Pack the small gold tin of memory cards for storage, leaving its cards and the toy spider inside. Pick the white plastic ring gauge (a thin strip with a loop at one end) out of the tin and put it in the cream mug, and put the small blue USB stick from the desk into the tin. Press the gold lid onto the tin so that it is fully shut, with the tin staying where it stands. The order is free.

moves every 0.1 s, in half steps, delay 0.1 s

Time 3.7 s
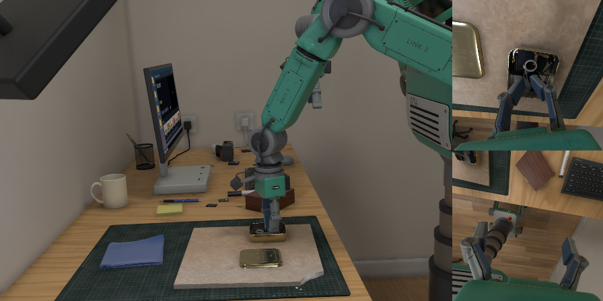C511 R561538587500600500507500600116e624440624 L522603522500600501470500595012e564480494

L502508499
hold
hold
L501498497501500502488
hold
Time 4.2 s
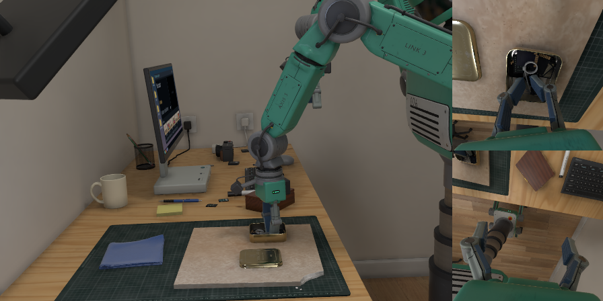C511 R561537587500600500507500600116e624440624 L522604522500600500469500595012e563481494

hold
hold
hold
hold
L502492499
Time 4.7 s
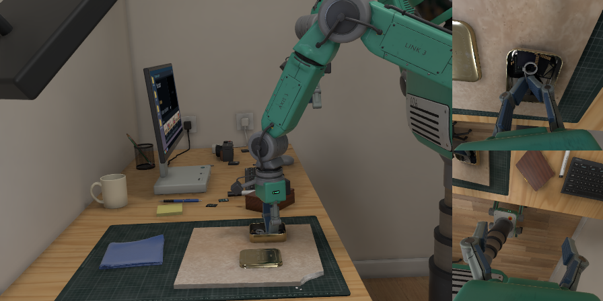C511 R561537587500600500507500600116e624440624 L522604522500600500469500595002e563481494

L502476499
L503456498
L508434493
L518422487
L540428474
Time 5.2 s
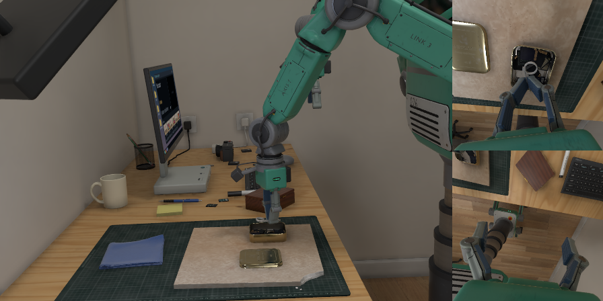C511 R561538587500600500507500600116e624440624 L523592521499600500470499595002e569472490

L558442461
L555460463
L540476474
L521490485
hold
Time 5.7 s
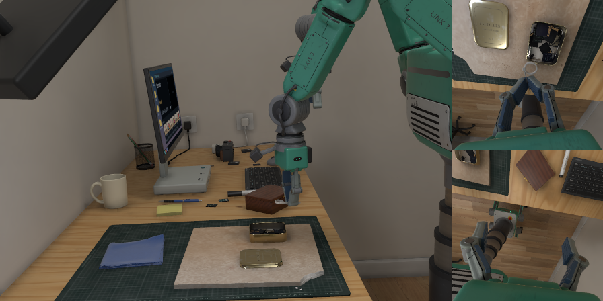C511 R561537587500600500507500600116e624440624 L535583514500600500470499595002e577461485

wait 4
L502498499
hold
hold
L502498499 B503499498
B510495492
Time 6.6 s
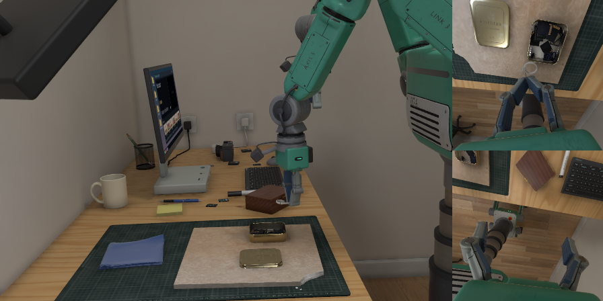C511 R561537587500600500507500600116e624440625 L534583514500600500470500595002e577461486

B520490483
L499500503499500498500 B531484473
B540479465
B547474459
B553471453
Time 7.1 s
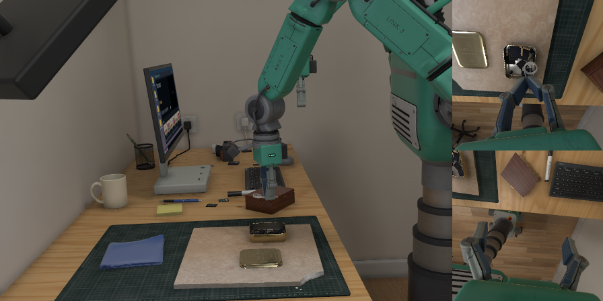C511 R551537605500600500517500598116e617440637 L517584536500600501480500598002e556461504

B557469450
B559469449
B559470449
B556471451
B551473455
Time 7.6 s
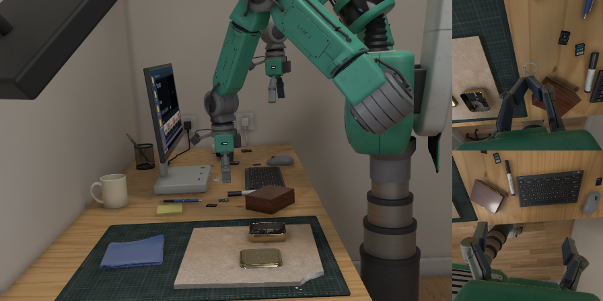C511 R537538642500600500535500594116e609440660 L491584580500600500498500600002e523461540

B544476461
B536481468
B527486477
B517492486
L500496493503500501500
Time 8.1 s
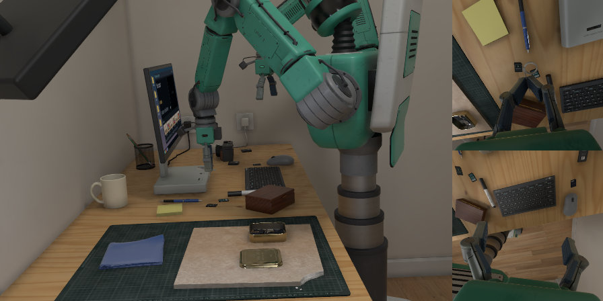C511 R533538665500600499545501589116e606440674 L480583608500600499509501600002e508461564

hold
hold
hold
hold
hold
